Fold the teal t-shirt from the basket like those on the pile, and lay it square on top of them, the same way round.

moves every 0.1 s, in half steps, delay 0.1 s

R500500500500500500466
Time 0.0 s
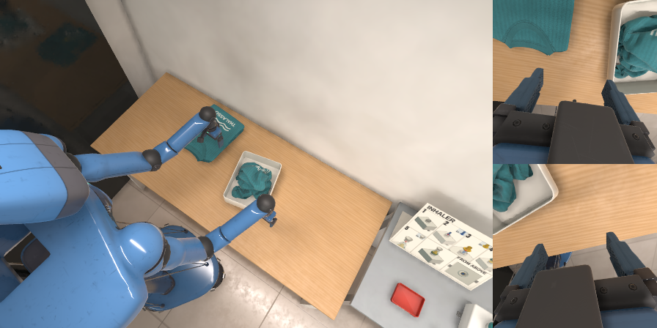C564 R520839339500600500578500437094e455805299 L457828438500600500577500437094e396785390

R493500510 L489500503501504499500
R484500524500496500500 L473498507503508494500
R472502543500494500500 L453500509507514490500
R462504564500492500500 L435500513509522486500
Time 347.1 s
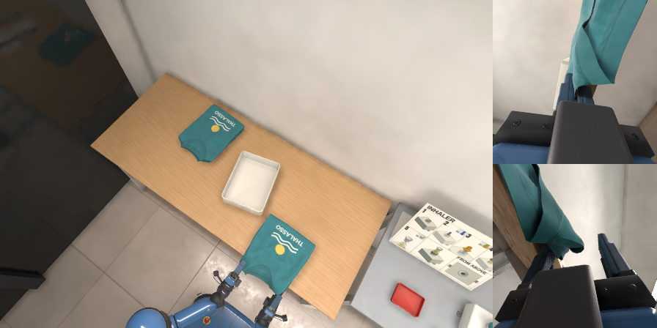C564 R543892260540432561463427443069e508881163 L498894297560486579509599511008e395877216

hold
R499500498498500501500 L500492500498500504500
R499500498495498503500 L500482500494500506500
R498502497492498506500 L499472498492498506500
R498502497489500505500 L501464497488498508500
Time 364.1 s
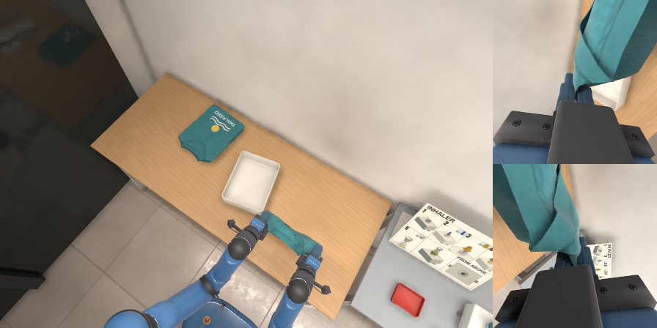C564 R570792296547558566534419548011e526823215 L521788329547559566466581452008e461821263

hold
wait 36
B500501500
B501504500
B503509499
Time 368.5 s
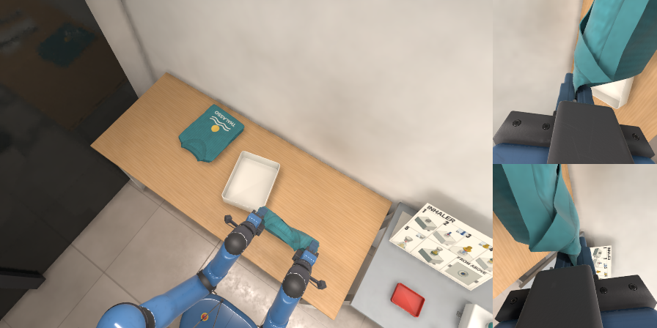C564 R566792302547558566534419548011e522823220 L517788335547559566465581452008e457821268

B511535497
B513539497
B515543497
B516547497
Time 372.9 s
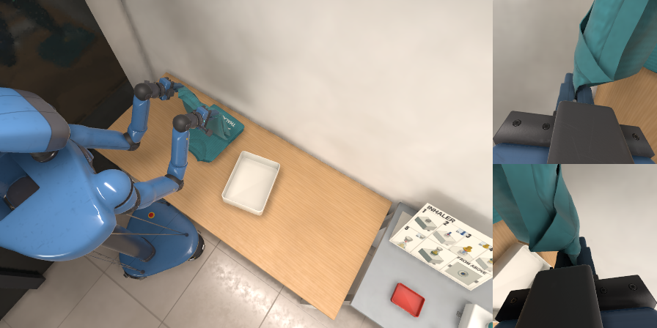C564 R464792455554558561538419544011e412823379 L419788493553559561461581456008e353821433

hold
R501500504 L500502503
R504502507 L502504506
R507506512 L507508512
R513510518 L513512518
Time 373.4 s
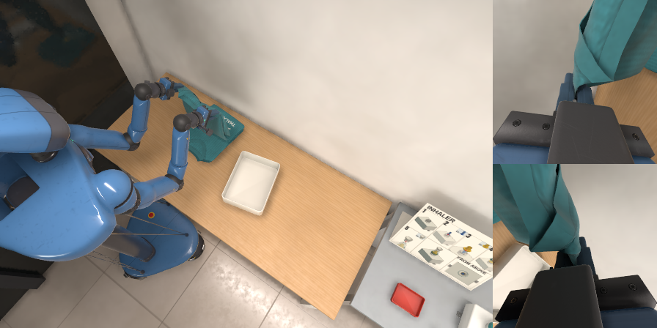C564 R464792456554558561538419544011e412823379 L419788494553559561461581456008e352821434

R516516526 L515516527
R517522530500498500500 L517520533500498500500
R522524536 L521522537
R526526541 L525524542
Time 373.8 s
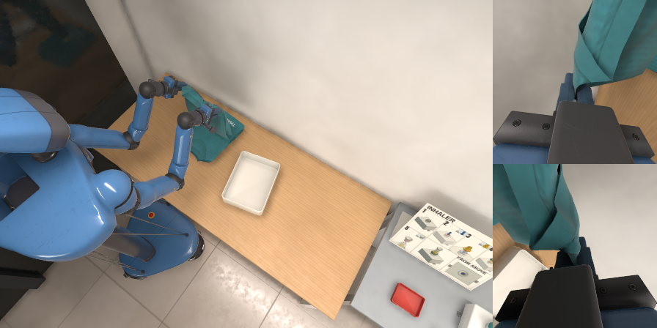C564 R468796461553559561538419545011e413822380 L423792499553559561461581456008e352820435

R527530545 L527528545
R530532548 L528530547
R532534551500498500500 L529532551502498499500
R533536556 L531534553
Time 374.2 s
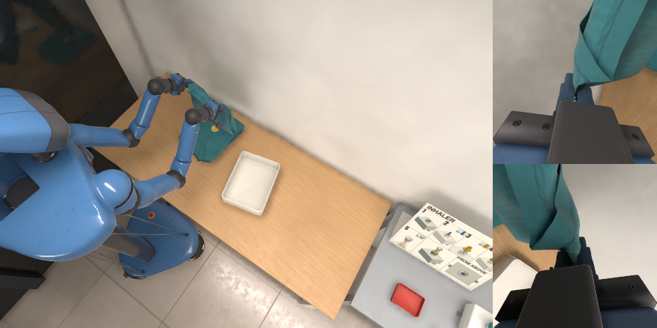C564 R474802472553559561538419545011e415820382 L429798509553559561461580455008e353819438

R530536555 L532534554500498500500
R528536552501498502500 L532534554
R529534551 L531534553
R529532551 L530532548
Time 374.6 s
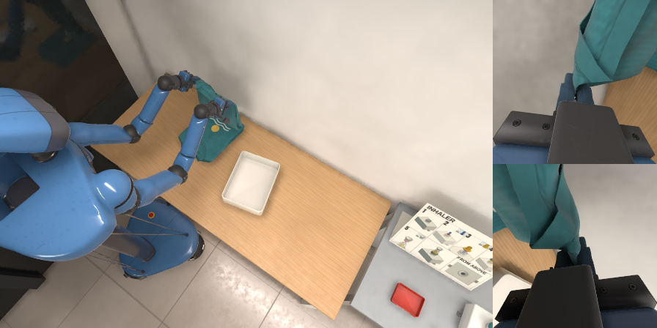C564 R481811484552559562538419545011e418816386 L436806521552559562462580455008e354815442

R527528548 L527532545502498499500
R525526542 L526528544
R522524536500498500500 L524524538
R521520532 L520520533
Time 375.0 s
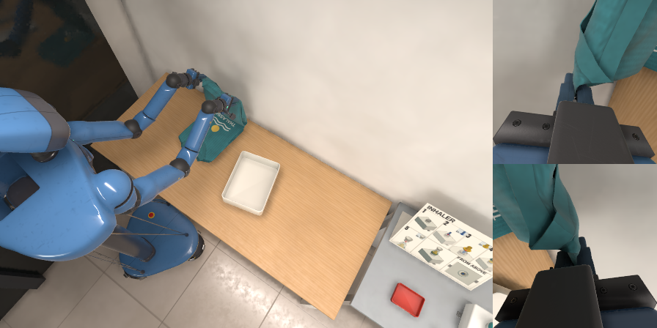C564 R488818494552559562538419545011e421810392 L443814532551559562463581455008e357811446

R517514527 L515516527
R514510523 L511512519500498500500
R507506515 L506506513
R504502507 L504502507
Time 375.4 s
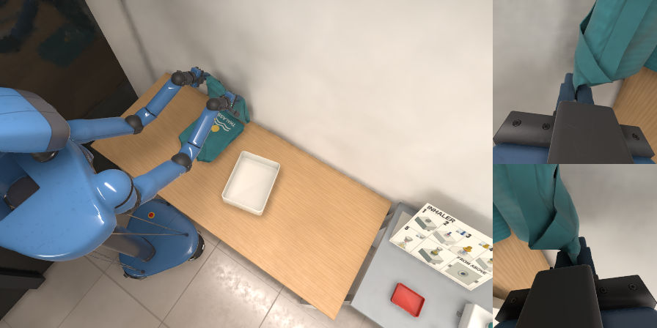C564 R492822501551559563537419546011e424805396 L447818538551559563463581455008e359806450

R501500502 L503498503
L500498500
hold
hold
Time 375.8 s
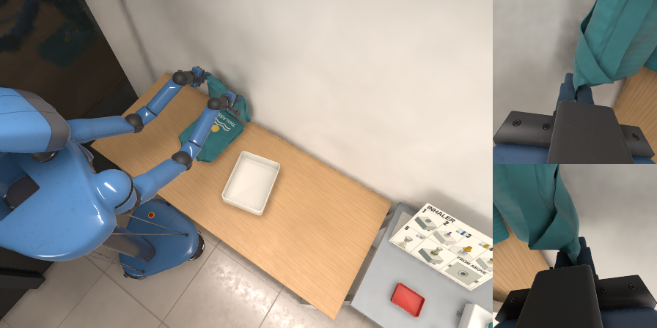C564 R492823502551559563537419546011e425803396 L447818539551559563463581455008e360805450

hold
hold
hold
hold
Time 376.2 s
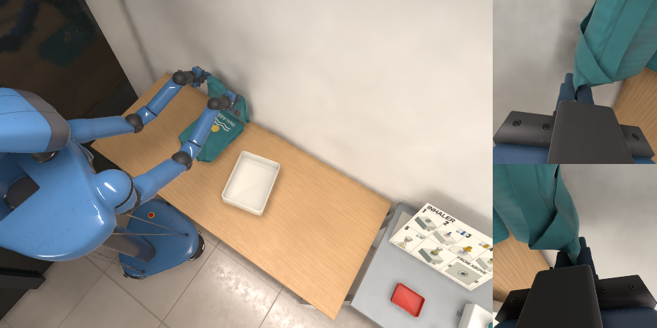C564 R492823502551559563537419546011e425804396 L447818539551559563463581454008e360805450

hold
hold
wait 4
R499504498 L500502497
R500508497 L502506496
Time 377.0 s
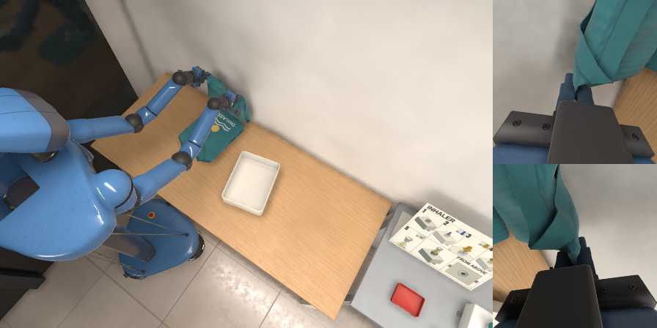C564 R492823502551559563537419546011e425804396 L447819539551559563463581454008e360805450

R502514493 L502510493
R501516489 L499514490
R494518484 L493518485
R488520479 L487520482
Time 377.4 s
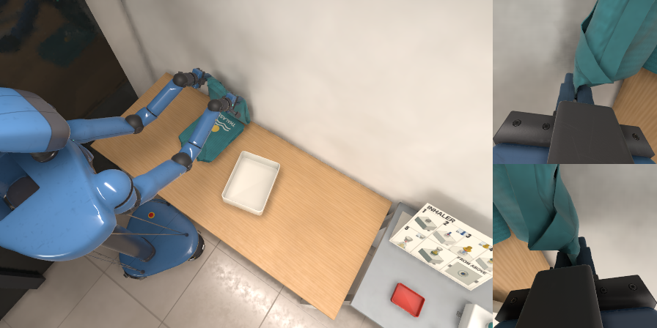C564 R493826501551559563537419546011e424805395 L448821538551559563463581454008e360806449

R482518476 L482520476
R478516474 L479518471
R477516472 L476516471
R477516472 L477518472
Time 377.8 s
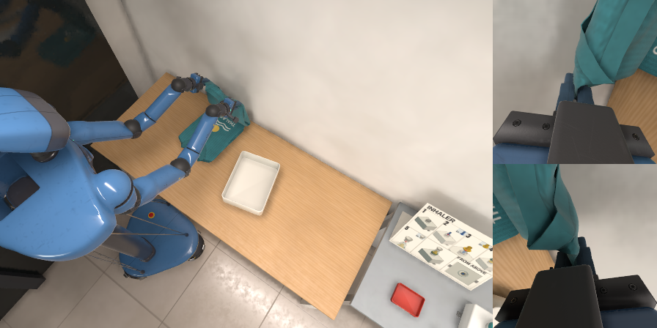C564 R489830496551559563537419545011e421811390 L444826533551559563463581455008e356812445

R477520472 L477522470
R476524471 L473526468
R474528469 L470528467
R474530469 L472530466
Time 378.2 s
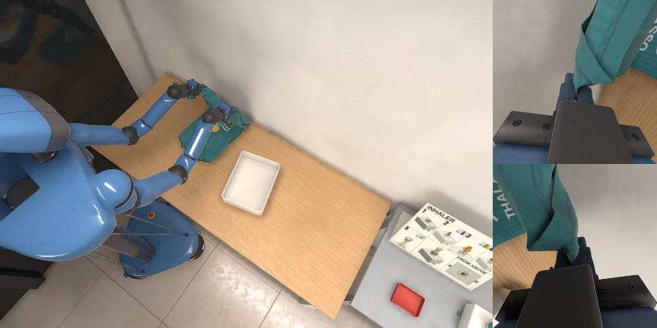C564 R484835490551559563537419545011e417818384 L439830527551559563463581455008e350819440

R476530471 L475532466
R476532471 L476534468
R479532471 L476536468
R480532470 L476536468
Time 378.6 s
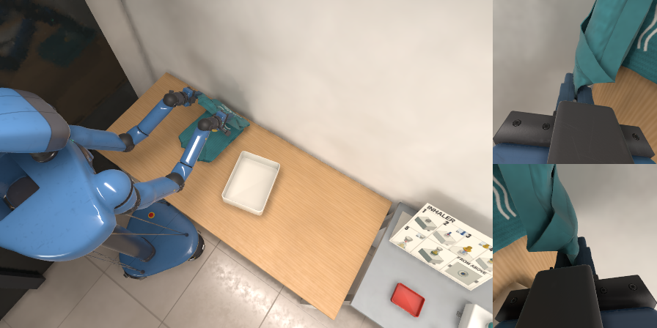C564 R479841483551559563537419545011e413824377 L433838519551559563463581455008e344825433

R479532471 L476534468
R479532471 L476534468
R479532471 L474534469
R477534472 L476534471
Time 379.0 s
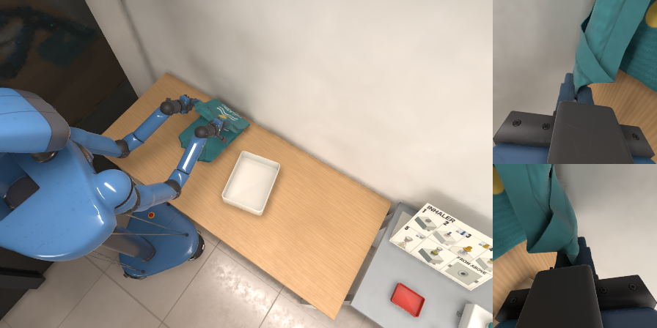C564 R474849477551559563537419545011e408829370 L427846512551559563463581454008e337830427

R477536472 L476536471
R477534472 L476536471
R478534474 L476538471
R480534473 L477540472
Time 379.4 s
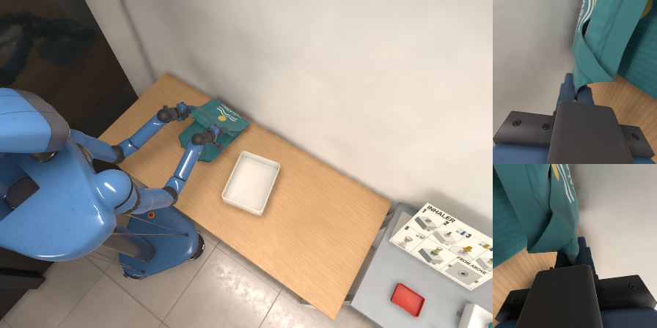C564 R469856471551559563537419545011e404832363 L422853506551559563463581455008e330834420

R481534474 L477538472
R481534477 L478538474
R481532477 L480536475
R481530477 L479534478
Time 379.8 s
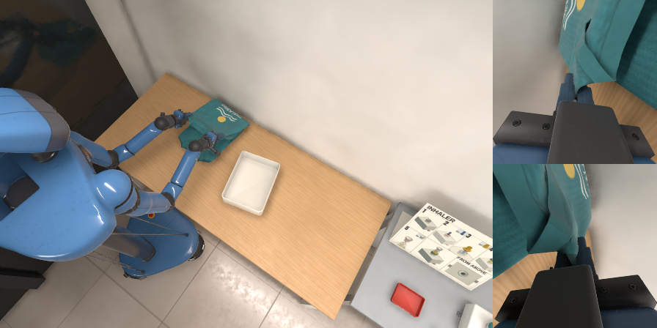C564 R464864465551559563537419545011e401835356 L417862500551559563463581455008e323836415

R482528478 L479532478
R482528478 L481532477
R482530478 L481534477
R484530477 L482532478
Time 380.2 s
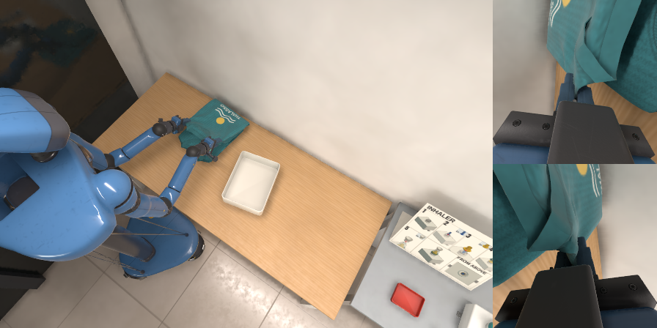C564 R460871460551559563537419545011e398836351 L412870495551559563463581455008e318837411

R484528477 L483528480
R485524482 L485526479
R487522485 L487522482
R490518488 L488520486
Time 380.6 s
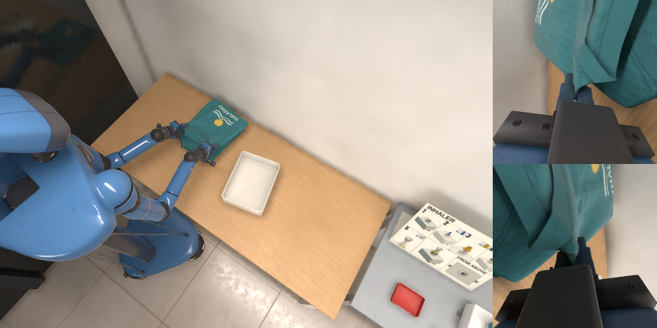C564 R457877456551559563537419545011e395837346 L409876491551558563463581455008e314838407

R490518488 L490520488
R490518488 L490518488
R492514491 L490514488
R495510494 L492510491
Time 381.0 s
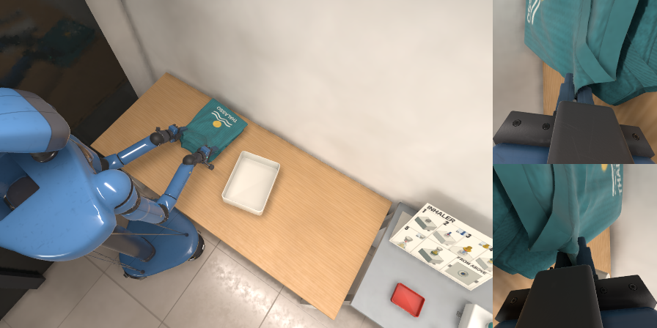C564 R455881453551559563537419545011e394838343 L407881488551559563463581455008e311838405

L496506495
hold
hold
hold
R497500497 L499500498
